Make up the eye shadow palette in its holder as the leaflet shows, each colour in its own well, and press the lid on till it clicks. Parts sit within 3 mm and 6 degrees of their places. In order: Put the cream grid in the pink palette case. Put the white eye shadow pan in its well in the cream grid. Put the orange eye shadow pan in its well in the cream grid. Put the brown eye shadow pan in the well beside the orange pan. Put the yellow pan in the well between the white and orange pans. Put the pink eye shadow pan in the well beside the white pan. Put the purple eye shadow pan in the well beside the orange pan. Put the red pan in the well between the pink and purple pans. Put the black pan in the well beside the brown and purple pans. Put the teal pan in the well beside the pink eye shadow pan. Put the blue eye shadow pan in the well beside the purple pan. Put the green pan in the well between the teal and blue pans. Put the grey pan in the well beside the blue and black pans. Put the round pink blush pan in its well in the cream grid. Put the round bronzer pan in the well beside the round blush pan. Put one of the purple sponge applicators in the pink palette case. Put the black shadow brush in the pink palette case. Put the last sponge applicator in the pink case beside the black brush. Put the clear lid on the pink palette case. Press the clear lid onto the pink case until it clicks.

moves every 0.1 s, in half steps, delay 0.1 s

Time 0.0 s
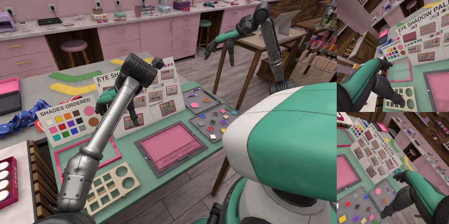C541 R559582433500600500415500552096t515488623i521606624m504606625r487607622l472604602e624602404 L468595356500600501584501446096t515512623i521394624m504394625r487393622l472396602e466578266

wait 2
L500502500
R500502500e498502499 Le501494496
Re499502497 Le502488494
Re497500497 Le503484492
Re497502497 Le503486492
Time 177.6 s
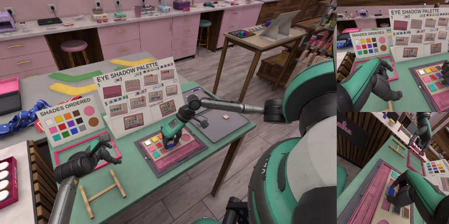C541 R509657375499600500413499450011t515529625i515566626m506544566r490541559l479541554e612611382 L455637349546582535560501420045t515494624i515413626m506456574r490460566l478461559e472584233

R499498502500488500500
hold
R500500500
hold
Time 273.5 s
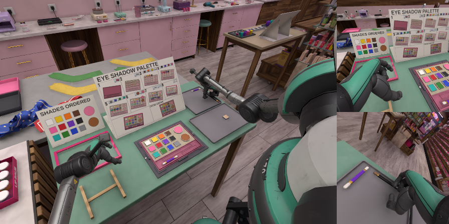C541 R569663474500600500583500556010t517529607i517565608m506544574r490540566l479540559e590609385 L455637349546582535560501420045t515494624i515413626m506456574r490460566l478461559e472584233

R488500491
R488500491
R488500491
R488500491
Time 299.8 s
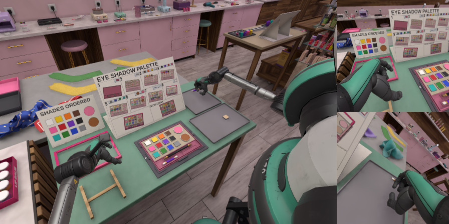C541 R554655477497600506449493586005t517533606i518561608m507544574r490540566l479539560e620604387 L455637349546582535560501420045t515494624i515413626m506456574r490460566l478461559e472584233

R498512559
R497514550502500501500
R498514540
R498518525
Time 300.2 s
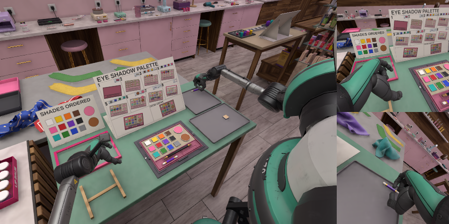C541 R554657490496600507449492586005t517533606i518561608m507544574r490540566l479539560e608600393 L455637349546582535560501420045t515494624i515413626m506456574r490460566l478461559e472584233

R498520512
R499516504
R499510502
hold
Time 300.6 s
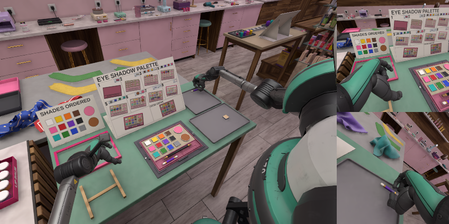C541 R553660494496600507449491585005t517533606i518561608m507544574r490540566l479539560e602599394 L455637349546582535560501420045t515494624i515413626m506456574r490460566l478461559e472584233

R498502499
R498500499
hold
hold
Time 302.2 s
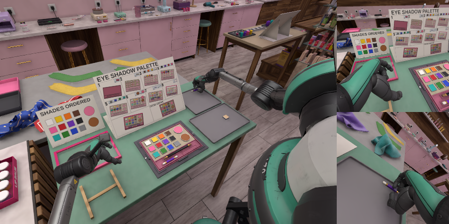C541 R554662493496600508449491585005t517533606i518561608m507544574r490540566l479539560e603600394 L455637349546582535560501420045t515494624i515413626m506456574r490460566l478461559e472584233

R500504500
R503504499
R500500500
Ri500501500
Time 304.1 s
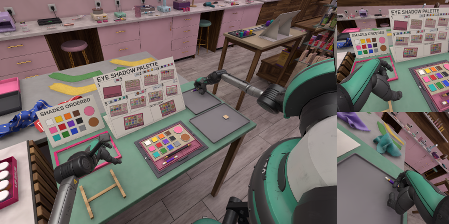C541 R556663488496600508449491585005t517533606i518562608m507544574r490540566l479539560e609602391 L455637349546582535560501420045t515494624i515413626m506456574r490460566l478461559e472584233

R507502488
R508500490
R506500489
R506500489
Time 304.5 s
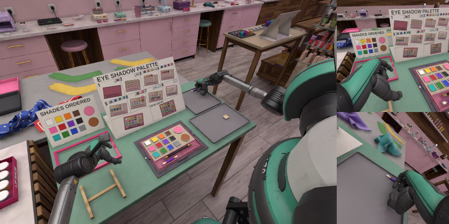C541 R557663486496600508449491585005t517533606i518562608m507544574r490540566l479539560e613603389 L455637349546582535560501420045t515494624i515413626m506456574r490460566l478461559e472584233

R503500492
R504500495
hold
hold
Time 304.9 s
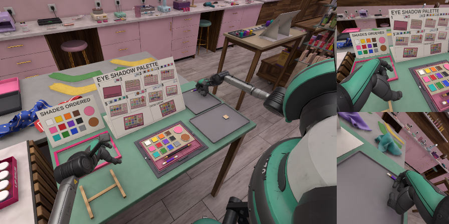C541 R558663484496600508449491585005t517533606i518562608m507544574r490540566l479539560e615604389 L455637349546582535560501420045t515494624i515413626m506456574r490460566l478461559e472584233

hold
R500498500
R499494504
R495492507
R494492511
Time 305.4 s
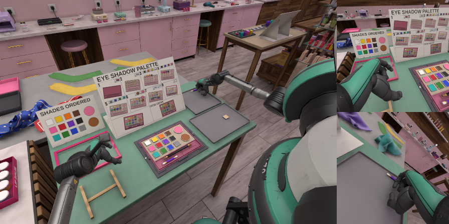C541 R558663485496600508449491585005t517533606i518562608m507544574r490540566l479539560e615604389 L455637349546582535560501420045t515494624i515413626m506456574r490460566l478461559e472584233

R490494516
R489498519
R489500519
R489500519
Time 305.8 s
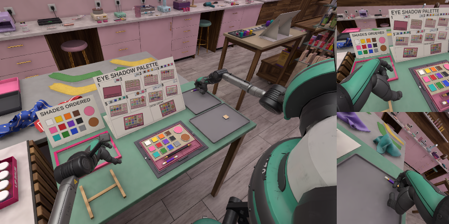C541 R556662488496600507449491585005t517533606i518562608m507544574r490540566l479539560e611602391 L455637349546582535560501420045t515494624i515413626m506456574r490460566l478461559e472584233

R489498517
R490496516
R493498512
R495502509
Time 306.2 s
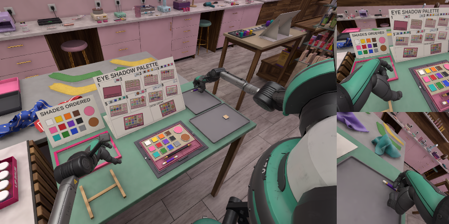C541 R554662492496600507449491585005t517533606i518562608m507544574r490540566l479539560e605600393 L455637349546582535560501420045t515494624i515413626m506456574r490460566l478461559e472584233

R499504504
R500504500
R500504500
hold
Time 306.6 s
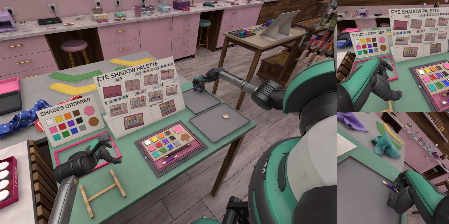C541 R554662493496600508449491585005t517533606i518562608m507544574r490540566l479539560e603600394 L455637349546582535560501420045t515494624i515413626m506456574r490460566l478461559e472584233

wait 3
R500500500
R500502500
hold
R500502500
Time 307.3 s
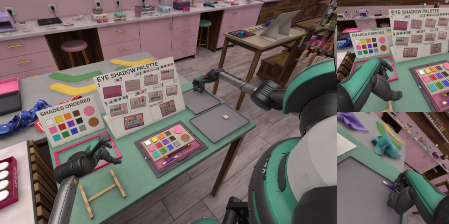C541 R554663493496600508449491585005t517533606i518562608m507544574r490540566l479539560e602600394 L455637349546582535560501420045t515494624i515413626m506456574r490460566l478461559e472584233

R500502500i500499500
R501504498
R503504497
R505502493i500500501
R508502490
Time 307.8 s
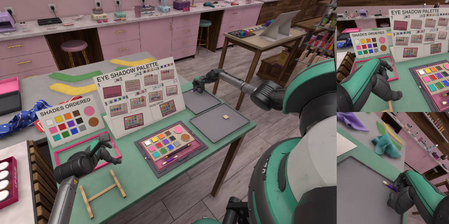C541 R554663492496600508449491585005t517533606i518561607m507544574r490540566l479539560e602600393 L455637349546582535560501420045t515494624i515413626m506456574r490460566l478461559e472584233

R509504488
R509504488
R507504486t500499500i499500501
R507504486
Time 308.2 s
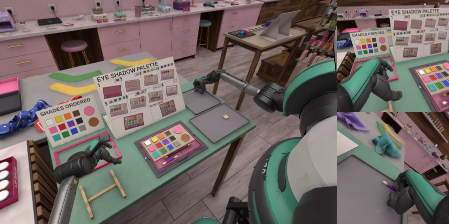C541 R555663491495600508449491585005t517533606i518561608m507544574r490540566l479539560e606601392 L455637349546582535560501420045t515494624i515413626m506456574r490460566l478461559e472584233

R507506486
R509506488
R509506488
R509504488
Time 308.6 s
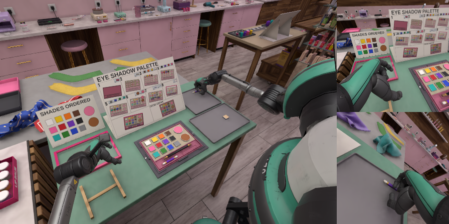C541 R556663488495600508449491585005t517532606i518561608m507544574r490540566l479539560e610603391 L455637349546582535560501420045t515494624i515413626m506456574r490460566l478461559e472584233

R509504488
R509504488
R505502491i500501500
R505500493i500500499
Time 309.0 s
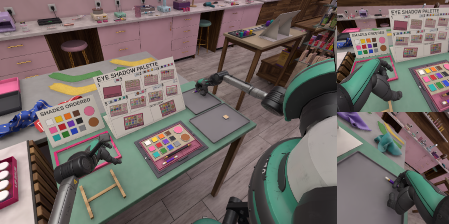C541 R558664486496600508449491585006t517532606i518562609m507544574r490540566l479539560e613603389 L455637349546582535560501420045t515494624i515413626m506456574r490460566l478461559e472584233

R501500496
hold
hold
R500496500
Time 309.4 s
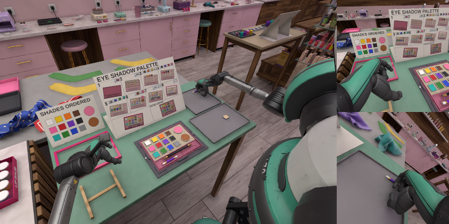C541 R558664485496600508449491585006t517532606i518562608m507544574r490540566l479539560e614604389 L455637349546582535560501420045t515494624i515413626m506456574r490460566l478461559e472584233

R500494500
R500488500
R498486499
R495488507498500499500
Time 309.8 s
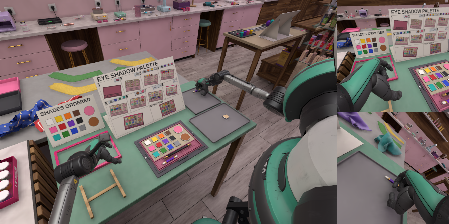C541 R558662485496600508449491585006t517532606i518562608m507544574r490540566l479539560e615603389 L455637349546582535560501420045t515494624i515413626m506456574r490460566l478461559e472584233

R493492512496500499500
R489494517495500496500
R488498517493500495500
R488498517495500496500
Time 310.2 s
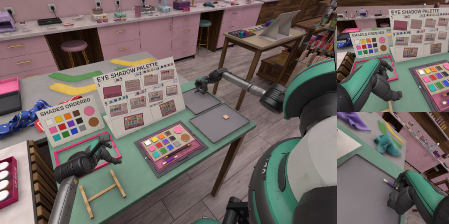C541 R556661488498600505449495586006t517532606i518562608m507544574r490540566l479539560e611602391 L455637349546582535560501420045t515494624i515413626m506456574r490460566l478461559e472584233

R490498516495500496500
R493498512
R494498511496500499500
hold
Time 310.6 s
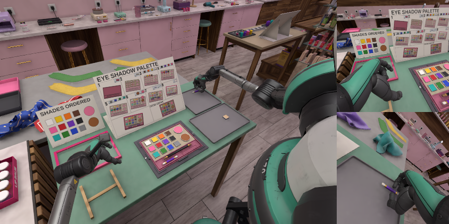C541 R555661490500600501449499586006t517532606i518562608m507544574r490540566l479539560e603599394 L455637349546582535560501420045t515494624i515413626m506456574r490460566l478461559e472584233

R497500503
R499502502
hold
hold
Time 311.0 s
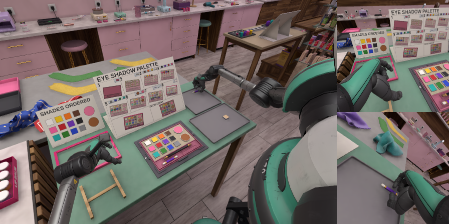C541 R554661491500600500449500586006t517532606i518562608m507544574r490540566l479539560e601598395 L455637349546582535560501420045t515494624i515413626m506456574r490460566l478461559e472584233

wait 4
R500500500
R498502499
R496504501
R497506501
R500506500
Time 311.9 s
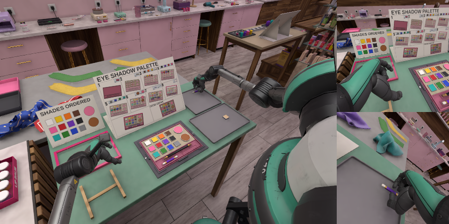C541 R554662491500600501449499586006t517532606i518562608m507544574r490540566l479539560e600597395 L455637349546582535560501420045t515494624i515413626m506456574r490460566l478461559e472584233

R501506498
R500506500
R500508500
R500508500
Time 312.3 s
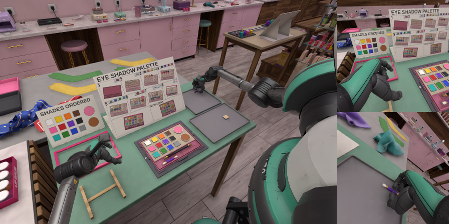C541 R554663491500600500449499586006t517532606i518562608m507544574r490540566l479539560e599597395 L455637349546582535560501420045t515494624i515413626m506456574r490460566l478461559e472584233

R500508500
R500506500
R500498500
R500498500i500501501
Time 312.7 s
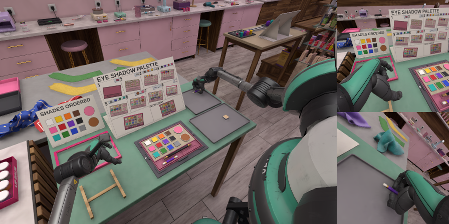C541 R554664491500600501449499586005t517532606i518561607m507544574r490540566l479539560e598597395 L455637349546582535560501420045t515494624i515413626m506456574r490460566l478461559e472584233

hold
hold
hold
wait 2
R501500498
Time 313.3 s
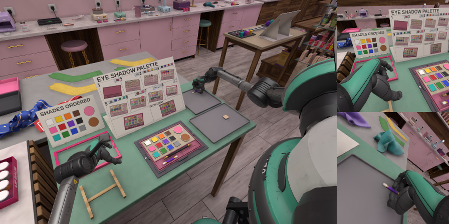C541 R554664491500600501449499586006t517532606i518562608m507544574r490540566l479539560e598597395 L455637349546582535560501420045t515494624i515413626m506456574r490460566l478461559e472584233

R503500497
R504502495
hold
R501500496
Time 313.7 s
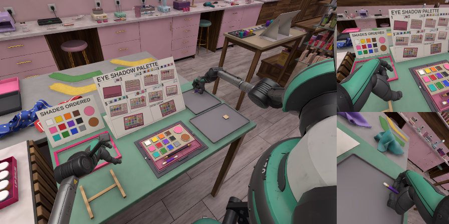C541 R554664491500600501449499586006t517532606i518562608m507544574r490540566l479539560e599598395 L455637349546582535560501420045t515494624i515413626m506456574r490460566l478461559e472584233

R501500498
hold
R501502498
hold
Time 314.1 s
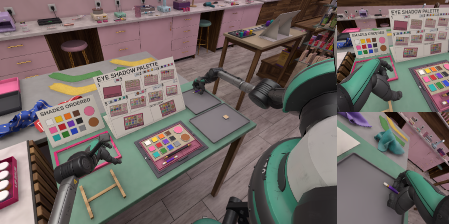C541 R554665490500600501449499586006t517532606i518562608m507544574r490540566l479539560e600598394 L455637349546582535560501420045t515494624i515413626m506456574r490460566l478461559e472584233

hold
Rt500502500i500498500
Rt500505500i500495500
Ri500495500
Ri501495500
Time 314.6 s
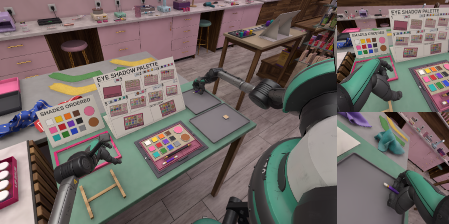C541 R554665490500600501449499586004t517533606i518561608m507544574r490540566l479539560e600599394 L455637349546582535560501420045t515494624i515413626m506456574r490460566l478461559e472584233

Ri501495500
Rt500498499i500498499
R502502501t500501498i500497498m500500497r500500497l500500498
Rt501502498
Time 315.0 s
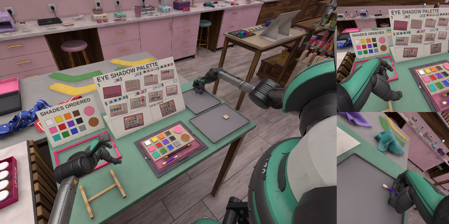C541 R554665490500600501449499586000t517535607i519556609m507544574r490540566l479539560e600599394 L455637349546582535560501420045t515494624i515413626m506456574r490460566l478461559e472584233

R500502500t501504499i501497499m500500497r500500497l501500497
Rt501504499m500500497r500500497
Rm500500497l501501497
Rm500500497r500500497
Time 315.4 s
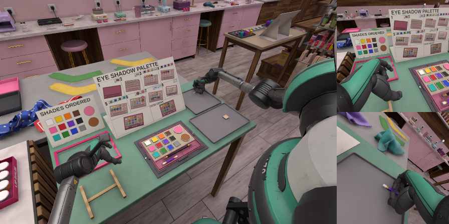C541 R554665490500600501449499586000t518536606i519555608m507544571r490540562l479539556e600598394 L455637349546582535560501420045t515494624i515413626m506456574r490460566l478461559e472584233

Rm500500497l500500498
Rm500500497r500501498l500501498
hold
Rm500501498r500501498l500501499
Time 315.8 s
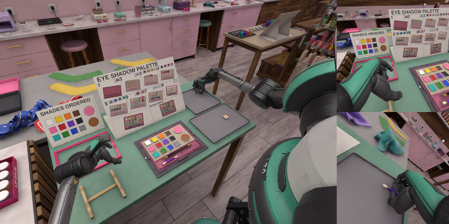C541 R554665490500600501449499586000t518536606i519555608m507544566r490541559l479540553e600599394 L455637349546582535560501420045t515494624i515413626m506456574r490460566l478461559e472584233

hold
R500500500
R500498500
R498496499
R498490499
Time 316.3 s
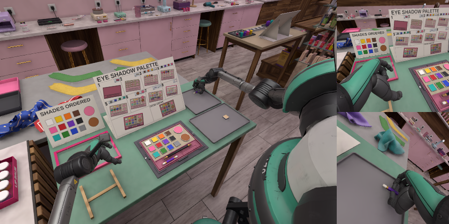C541 R554665490500600501449499586000t518536606i519555608m507545565r490541558l479541553e600599394 L455637349546582535560501420045t515494624i515413626m506456574r490460566l478461559e472584233

R500482500
R503476499i500496498r500501499
R501472496
R500476487
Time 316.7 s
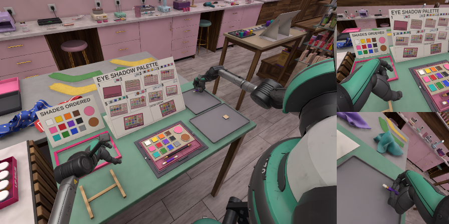C541 R554661490500600501449499586000t518536606i519555608m507545565r490542557l479541553e602598394 L455637349546582535560501420045t515494624i515413626m506456574r490460566l478461559e472584233

R501482479
R502490465
R502494454
R501498445500498500500
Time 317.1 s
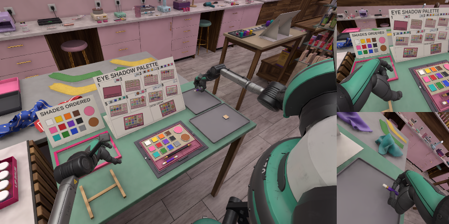C541 R554658485500600501449499586000t518536606i519555608m507545565r490542557l479541553e609600392 L455637349546582535560501420045t515494624i515413626m506456574r490460566l478461559e472584233

R500500441
R500500436
R502500430
R501500426499498502500
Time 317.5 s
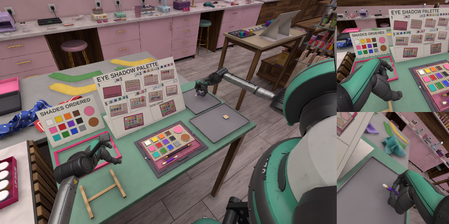C541 R555658474500600502448499585000t518536606i519555608m507545565r490542557l479541553e620603387 L455637349546582535560501420045t515494624i515413626m506456574r490460566l478461559e472584233

R501500420
R501500415500500500500
R501498415500500500500
R501500415500498500500
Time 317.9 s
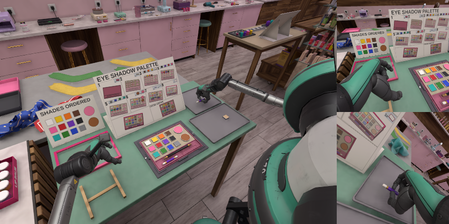C541 R555657458499600502448498585000t518536606i519555608m507545565r490542557l479541553e631606379 L455637349546582535560501420045t515494624i515413626m506456574r490460566l478461559e472584233

R500500417
R500502417500500500500
R501502420
R497500420499498502500
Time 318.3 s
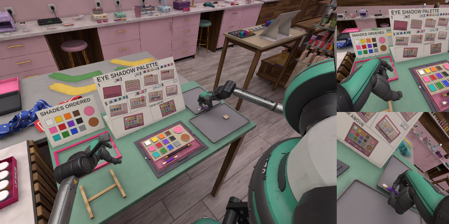C541 R555657438499600503447496585000t518536606i519555608m507545565r490542557l479541553e638609369 L455637349546582535560501420045t515494624i515413626m506456574r490460566l478461559e472584233

R489498419501498503500
R480498419
R476500419502500501500
R473500422e500514470
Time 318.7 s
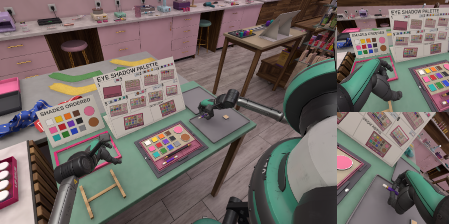C541 R553657422497600505447495585000t518536606i519555608m507545565r490542557l479541553e642612360 L455637349546582535560501420045t515494624i515413626m506456574r490460566l478461559e472584233

R471502426502500501500e497514473
R475502429
R478502432502500501500
R477500434
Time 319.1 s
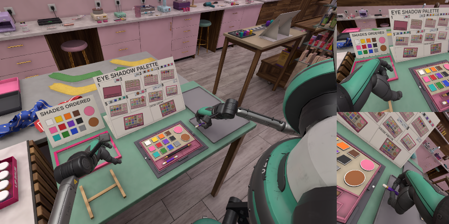C541 R547657406497600506447493584000t518536606i519555608m507545565r490542557l479541553e642615353 L455637349546582535560501420045t515494624i515413626m506456574r490460566l478461559e472584233

R479500435501500503500
R479498439
R481498442
R476500449
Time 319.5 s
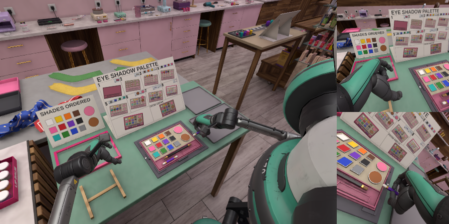C541 R543657393496600507447491584000t518536606i519555608m507545565r490542557l479541553e640618346 L455637349546582535560501420045t515494624i515413626m506456574r490460566l478461559e472584233

R474502454500498500500
R472502460
R473500463500500500500e479512493
R476500466
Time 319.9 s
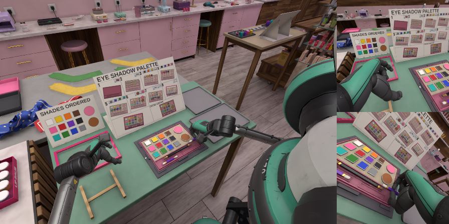C541 R538657385496600508446491584000t518536606i519555608m507545565r490542557l479541553e637621342 L455637349546582535560501420045t515494624i515413626m506456574r490460566l478461559e472584233

R479500471
R480502472
R482500474
R487502478
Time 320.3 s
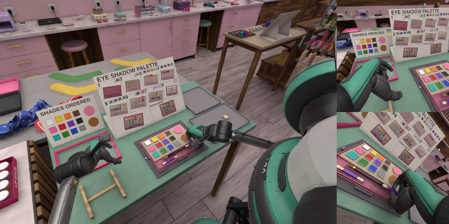C541 R533658378496600508447491584000t518536606i519555608m507545565r490542557l479541553e632623340 L455637349546582535560501420045t515494624i515413626m506456574r490460566l478461559e472584233

R492506482
R495508490
R496510494
R497508497
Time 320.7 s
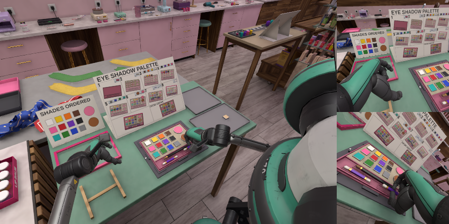C541 R531659375496600508447491584000t518536606i519555608m507545565r490542557l479541553e631624339 L455637349546582535560501420045t515494624i515413626m506456574r490460566l478461559e472584233

R499506497
R500504500
hold
hold
